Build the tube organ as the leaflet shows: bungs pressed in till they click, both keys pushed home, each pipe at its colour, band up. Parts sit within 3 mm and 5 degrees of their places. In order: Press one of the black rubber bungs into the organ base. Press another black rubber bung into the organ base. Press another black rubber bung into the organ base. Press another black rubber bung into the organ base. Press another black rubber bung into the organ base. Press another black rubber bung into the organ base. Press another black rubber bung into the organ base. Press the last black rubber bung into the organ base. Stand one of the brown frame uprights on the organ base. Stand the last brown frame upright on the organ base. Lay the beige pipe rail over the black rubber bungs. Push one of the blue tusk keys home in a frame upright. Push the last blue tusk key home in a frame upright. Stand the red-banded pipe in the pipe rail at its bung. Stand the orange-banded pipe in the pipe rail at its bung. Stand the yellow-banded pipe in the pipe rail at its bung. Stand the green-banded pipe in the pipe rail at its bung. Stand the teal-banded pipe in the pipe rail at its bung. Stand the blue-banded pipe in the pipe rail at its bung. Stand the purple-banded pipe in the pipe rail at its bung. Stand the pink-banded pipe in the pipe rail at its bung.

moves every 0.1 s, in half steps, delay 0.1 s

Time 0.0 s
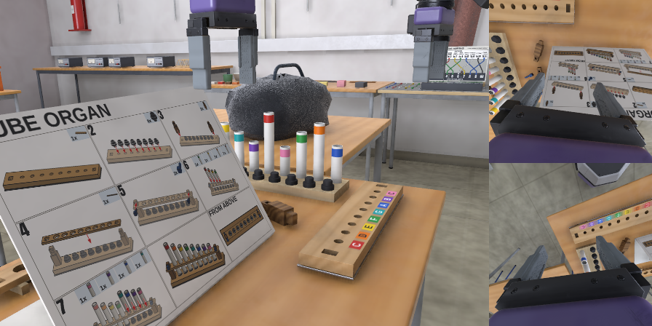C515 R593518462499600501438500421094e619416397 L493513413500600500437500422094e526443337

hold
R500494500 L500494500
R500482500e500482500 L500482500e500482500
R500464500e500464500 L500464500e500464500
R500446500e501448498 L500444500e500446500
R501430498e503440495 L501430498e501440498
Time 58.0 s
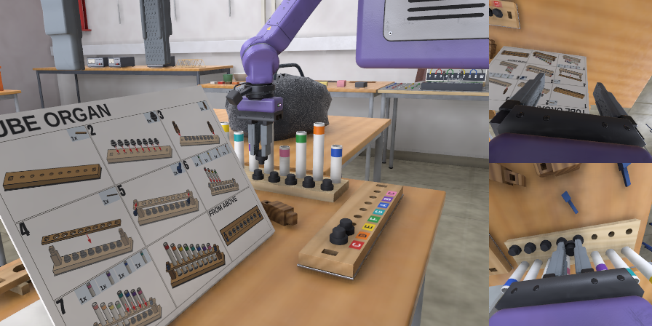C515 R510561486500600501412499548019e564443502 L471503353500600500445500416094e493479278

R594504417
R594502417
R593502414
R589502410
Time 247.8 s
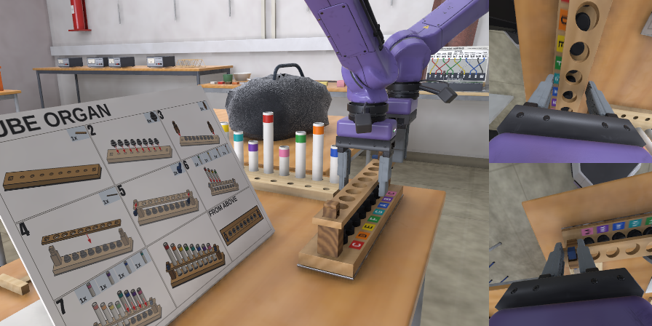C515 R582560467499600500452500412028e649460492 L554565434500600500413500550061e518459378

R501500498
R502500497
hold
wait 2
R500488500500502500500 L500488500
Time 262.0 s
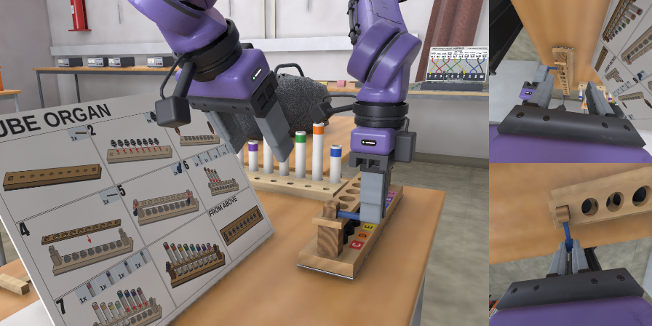C515 R545559388500600499550501587013e567469461 L506530377537582544423501564061e504460274

R494498505
R493500507
R490500508
R490500508
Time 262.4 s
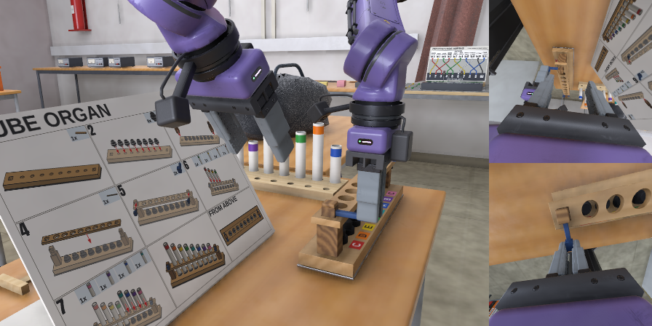C515 R544559388500600499549501587013e567469461 L506530377537582544423501564061e504460274

R488500506
R488500506
R488500506
R487498508
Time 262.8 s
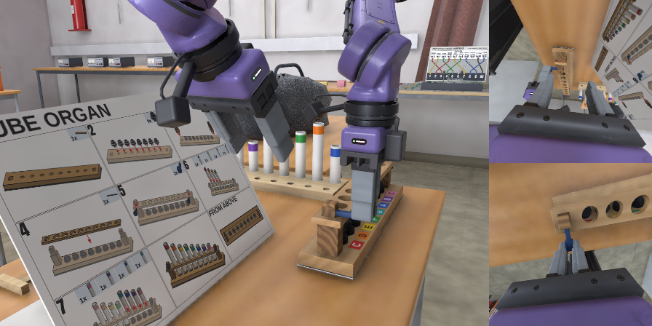C515 R542559389500600499550501587013e567469462 L506530377537582544423501564061e504460274

R487498508
R487500508
R487500508
R490500508
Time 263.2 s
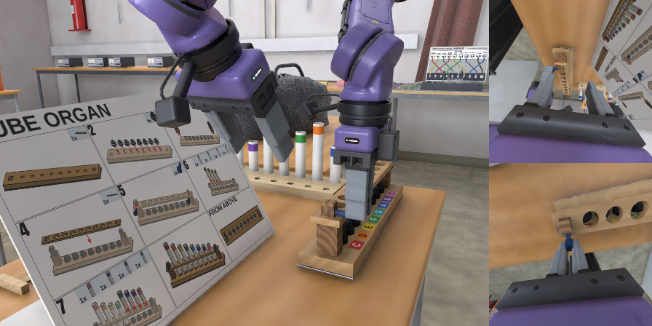C515 R540559390500600499549501587013e568469462 L506530377537582544423501564061e504460274

R491500506
R494500505
R494500505
R495500504
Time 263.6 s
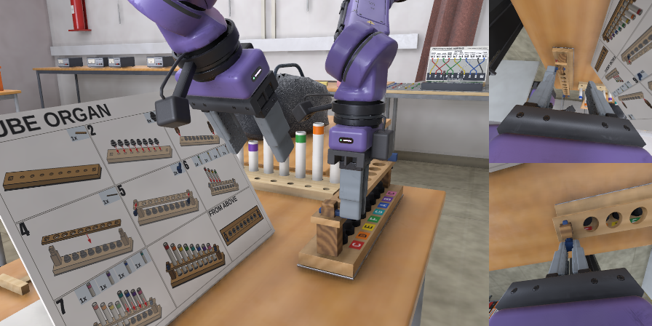C515 R539559391500600499549501587013e568468462 L506530377537582544423501564061e504460274

hold
R496500502
hold
hold
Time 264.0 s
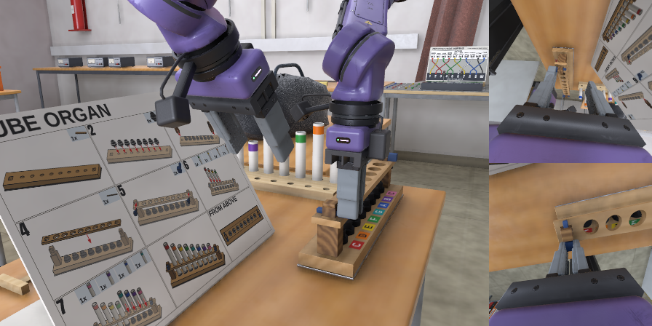C515 R538559392500600499549501587013e568468462 L506530377537582544423501564061e504460274

R499500502
R498500503
hold
R496500502
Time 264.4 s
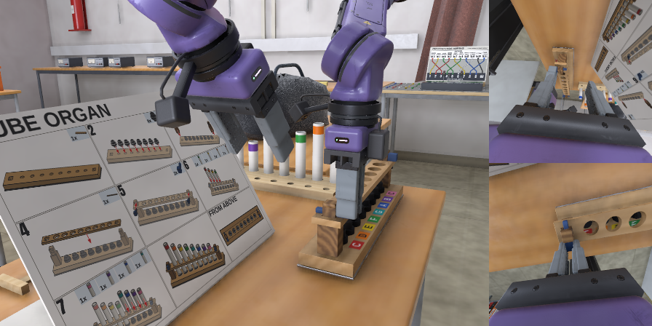C515 R537559392500600499549501587013e568468462 L506530377537582544423501564061e504460274

R496500502
hold
R496500502
hold
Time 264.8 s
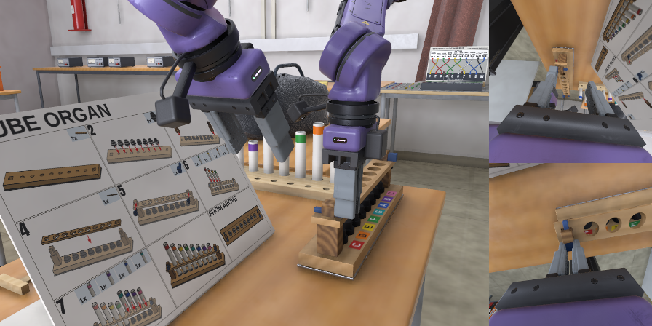C515 R537559392500600499549501587013e568468462 L506530377537582544423501564061e504460274

hold
R496500502
hold
hold
hold
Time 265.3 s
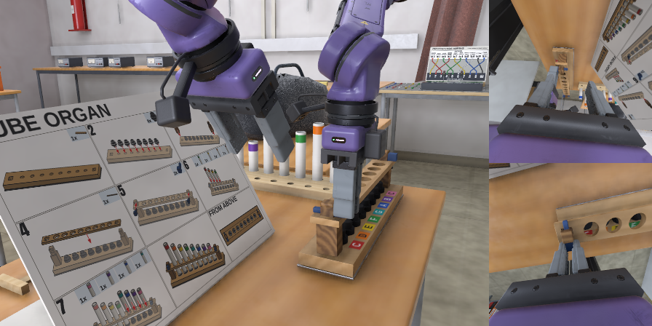C515 R537559392500600499549501587013e568468462 L506530377537582544423501564061e504460274

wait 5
R500500500
hold
R503500499
hold
R504500498
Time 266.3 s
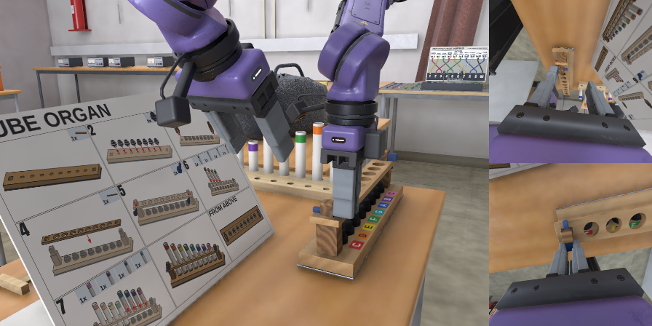C515 R537559392500600499549501587013e568468462 L506530377537582544423501564061e504460274

hold
R504500498
hold
hold
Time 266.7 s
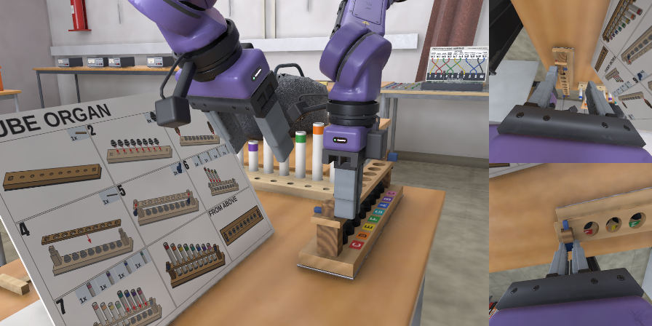C515 R537559392500600499550501587013e568468462 L506530377537582544423501564061e504460274

hold
hold
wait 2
R500500500500500500515
R500500500500500500513
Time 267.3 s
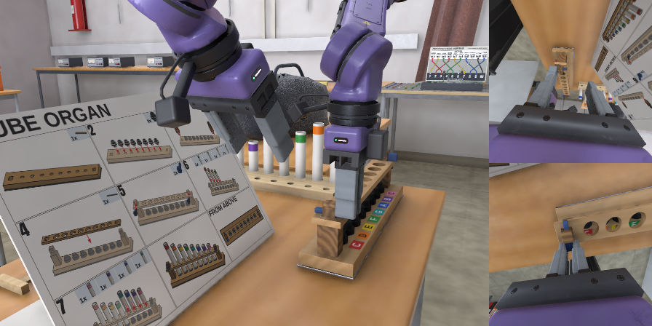C515 R537559392500600499549501587013e568468462 L506530377537582544423501564061e504460274

hold
hold
R500494500
R500482500
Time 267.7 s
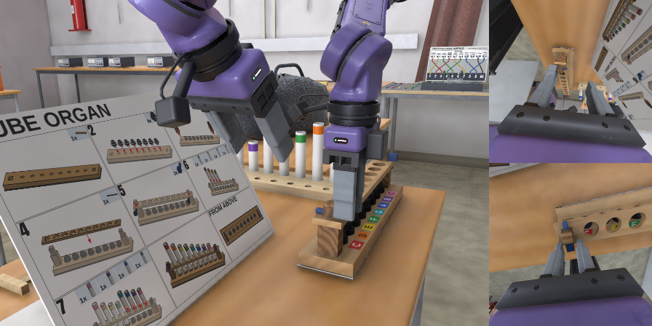C515 R537559392500600499549501587026e568468462 L506530377537582544423501564061e504460274

R502464501
R503444499
R504432512
R502428536
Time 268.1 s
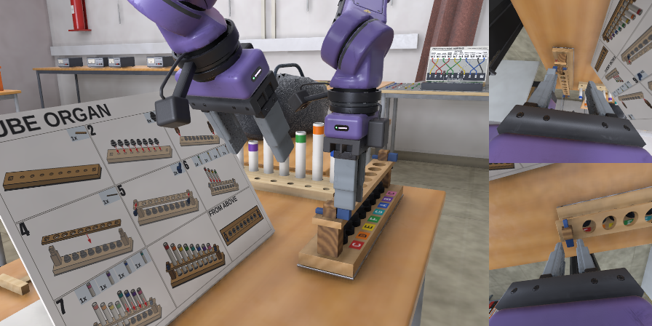C515 R537554392500600499549501587026e568466463 L506530377537582544423501564061e504460274

R499438565
R497450588
R494460603
R491464608501498498500
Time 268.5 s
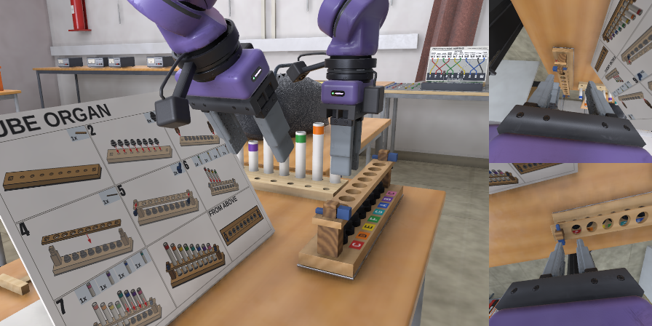C515 R537544401500600499549501587026e573459469 L506530377537582544423501564061e504460274

R489466611501498498505
R490470612
R492474614
R492474614
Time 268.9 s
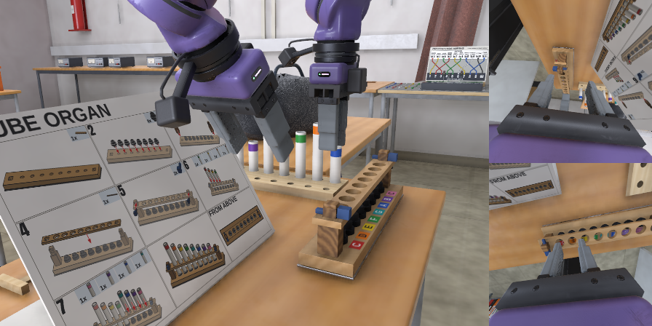C515 R535539418500600499549501587031e584455479 L506530377537582544423501564061e504460274

R493474616
R493474616501500498500
R488478616501500498504
R483482617
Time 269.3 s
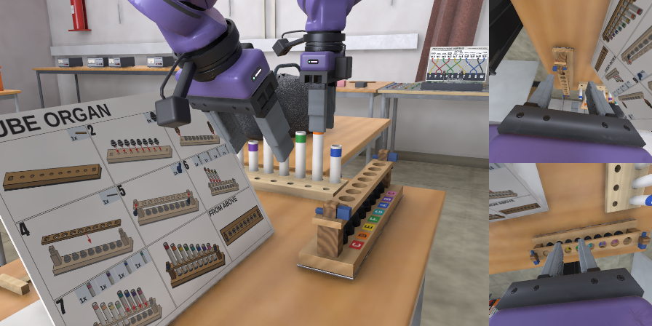C515 R534535436500600499549501587031e594452485 L506530377537582544423501564061e504460274

R480488617
R478492616
R478496613
R473500613
